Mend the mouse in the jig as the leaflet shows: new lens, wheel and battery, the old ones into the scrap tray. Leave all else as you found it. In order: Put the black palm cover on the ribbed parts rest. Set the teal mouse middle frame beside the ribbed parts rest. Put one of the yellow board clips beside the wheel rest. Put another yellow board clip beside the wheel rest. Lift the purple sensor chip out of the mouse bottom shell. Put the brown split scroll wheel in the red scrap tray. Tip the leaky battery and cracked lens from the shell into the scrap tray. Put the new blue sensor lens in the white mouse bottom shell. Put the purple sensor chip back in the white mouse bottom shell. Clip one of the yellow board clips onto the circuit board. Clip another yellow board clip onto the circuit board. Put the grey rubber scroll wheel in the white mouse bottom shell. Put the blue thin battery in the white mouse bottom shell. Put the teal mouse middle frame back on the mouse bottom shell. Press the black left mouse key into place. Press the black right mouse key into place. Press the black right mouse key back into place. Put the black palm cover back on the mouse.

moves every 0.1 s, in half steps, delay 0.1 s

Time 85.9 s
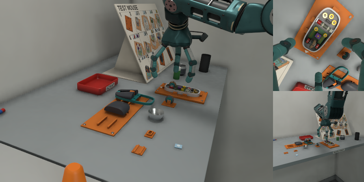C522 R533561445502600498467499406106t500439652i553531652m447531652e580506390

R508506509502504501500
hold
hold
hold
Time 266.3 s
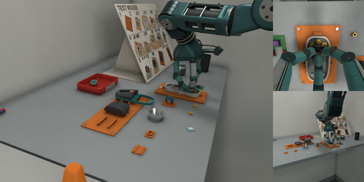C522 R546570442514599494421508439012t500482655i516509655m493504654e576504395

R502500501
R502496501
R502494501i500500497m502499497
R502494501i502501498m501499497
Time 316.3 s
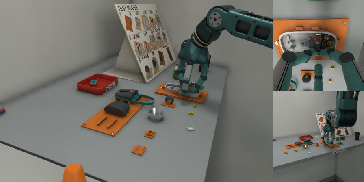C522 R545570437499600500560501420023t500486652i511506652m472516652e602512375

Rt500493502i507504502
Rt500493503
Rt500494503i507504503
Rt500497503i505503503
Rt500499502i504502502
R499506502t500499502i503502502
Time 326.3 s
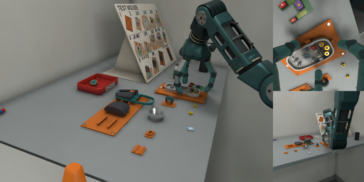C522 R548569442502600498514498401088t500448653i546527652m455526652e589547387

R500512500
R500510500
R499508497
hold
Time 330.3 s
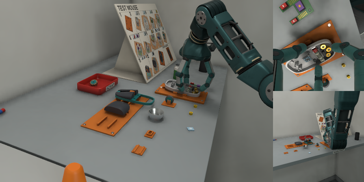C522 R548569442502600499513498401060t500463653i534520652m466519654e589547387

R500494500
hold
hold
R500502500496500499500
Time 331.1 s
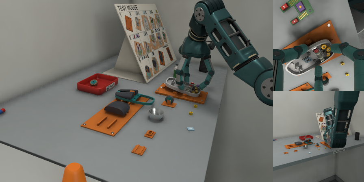C522 R548568443504600494513493401058t500466652i532519651m465520654e587546390

R499506502487498496500
R499506502487498496500
R499504502487500496500
R499504502489500496500
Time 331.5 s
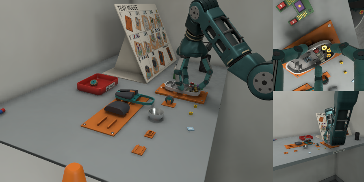C522 R548569444508598484514483402058t500466652i532519651m465520654e584544394

R500504500489498496500
R500504500491498497500
R500504500492500497500
R500502500
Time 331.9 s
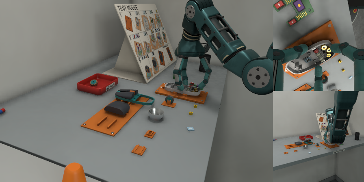C522 R548570444510597476514475404058t500466652i532519651m465520654e582542398

hold
hold
R498502499
R496502499500498500500
R498502499501498503500
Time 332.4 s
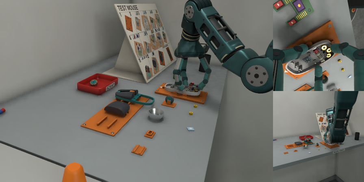C522 R547570444511596474514473405058t500466652i532519651m465520654e582542399

R499504497503500505500t500499501
R499504497504500506500t500498501
R500504500503500505500
R500502500501500504500
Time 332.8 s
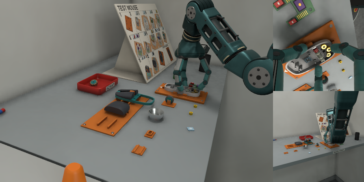C522 R547570444508597476515475404058t500464653i532519651m466520654e583543397

Rt500501499
Rt500503499
Rt500504498
Rt500491499i509505501m503498498
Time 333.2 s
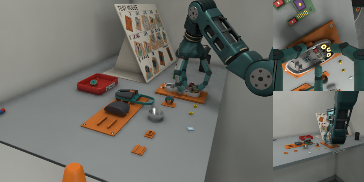C522 R547570444506597477516476404058t500464653i532519651m466520654e584543397

Rt500485501
Rt500485501i510506501
Rt500485501m504498498
Rt500484500m504498498
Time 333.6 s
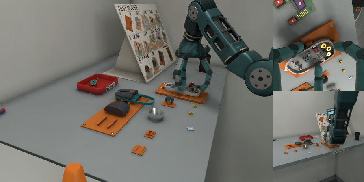C522 R547570444506597477516476404069t500456652i540523652m467519652e584543397

Rt500484500m505497498
Rt500484499m505497499
Rt500484499m506497500
Rt500486499m505497501
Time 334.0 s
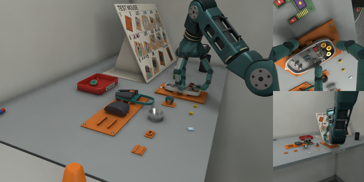C522 R547570444506597477516477404079t500444652i543525652m468519652e584543397

Rt500502501
Rt500508501
Rt500510501
R501500503t500508501m505497498
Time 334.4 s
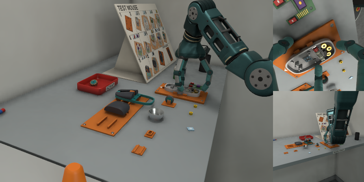C522 R547571444506597476516476404084t500436652i543525652m468519654e584543397

Rt500511501m504498498
R500496500506504502500t500513501m502499498
R499490496510508501500t500515500
R501490492512510502500m504498498
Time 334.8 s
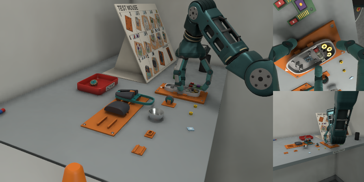C522 R547570444506597478515478404080t500445653i543525652m466520653e584543397

R501492492512508502500t500500499m505497498
R499494491512508502500t500491500m505497498
R499496491512508502500t500490500m505497499
R499500491512508502500t500493500m503499500
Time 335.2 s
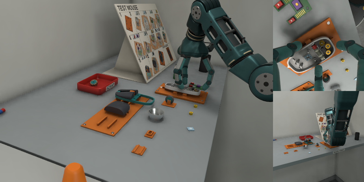C522 R547568443503599487509487401073t500450652i543525652m469518651e585545393

R497502491511508504500t500496500m498501501
R497504491511508504500m496502501
R497504491512508502500
R498504493508506501500m498501501
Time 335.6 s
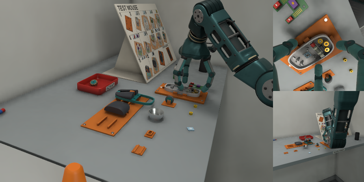C522 R546569441500600496503496400078t500443653i543525652m470517652e588546388

R498504493
hold
R500502500
hold
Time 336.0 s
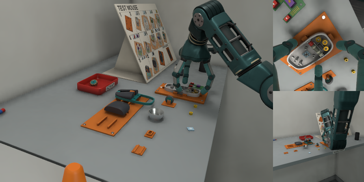C522 R546569440500600500500500400079t500442653i543525652m468518653e589547386

hold
hold
R503504499
R503508499
R503510499
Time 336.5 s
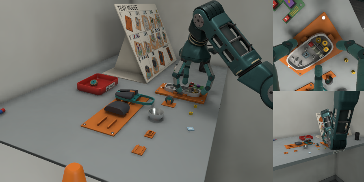C522 R546570440500600500500500400079t500442653i543525652m468518653e589547386

R502510501
R500508500
R500506500
R500504500
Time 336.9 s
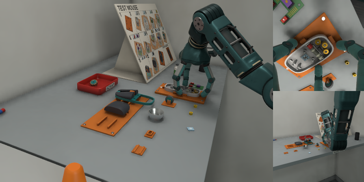C522 R546572440500600500500500400079t500442653i543525652m468518653e590547385

R500504500
hold
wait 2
Rt500509500i492495500m506496500
hold
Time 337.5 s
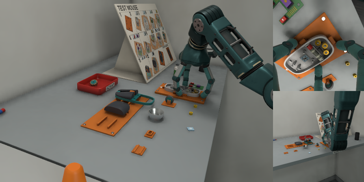C522 R546573440500600500500500400079t500442653i543525652m468518653e590548385

Rm507496500
Rt500506499m507496499
Rt500508499i495497500m507496499
Rt500510499i493496500m508495498
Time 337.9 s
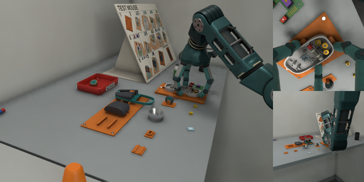C522 R546573440499600500500500400067t500449653i538522652m473516653e590548385

Rt500511499i492495500m509495498
Rt500512499i491495499m510494497
Rt500513498i490494498
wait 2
R500500500
R500498500
R500494500
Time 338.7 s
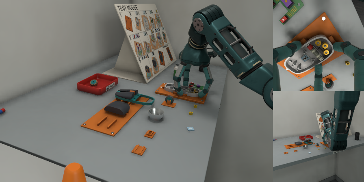C522 R546572440500600500500500400065t500451652i537521653m473516654e590547385

R500492500
R500492500
R500492500
R500492500
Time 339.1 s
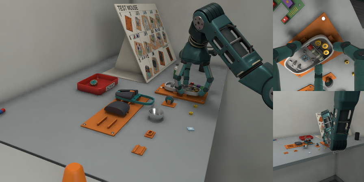C522 R546571440500600500500500400065t500451652i537521653m473516654e590547385

R501492498
hold
R500498500
hold
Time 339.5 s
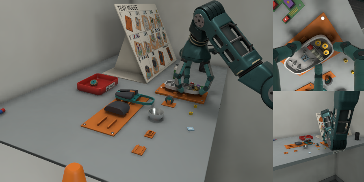C522 R546570439500600500500500400065t500451652i537521653m473516654e589547386

hold
R500490500503500505500
R501478498505502510500
R501476498505508516500
R498478499503514522500
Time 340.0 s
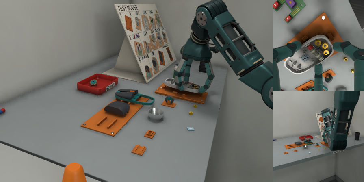C522 R546567439496600502500502400065t500451652i537521653m473516654e590547385

R498478499502516526500
R497480501501516528500
R496482501499516527500
R494482498497518527500
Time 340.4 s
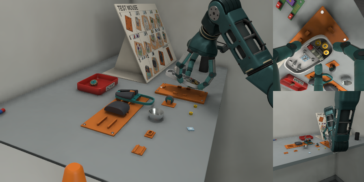C522 R545563440478597505488502401065t500451652i537521653m473516654e593548383

R492482497497518527500
R490482499497516527500
R490484499496516526500
R491484497494516525500
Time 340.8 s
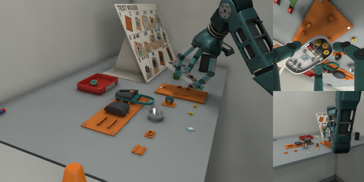C522 R543559439459591507476497403065t500451652i537521653m473516654e596549381

R491484497494516525500
R488486498492516525500
R488486498492516525500
R485486499489516526500
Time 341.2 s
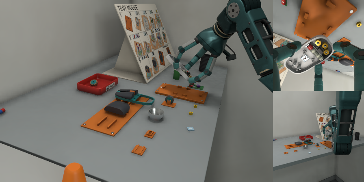C522 R540555439443582509465486407065t500451652i537521653m473516654e599549380

R485488499487516525500
R484488499487516525500
R484488499487516525500
R482488496485516525500
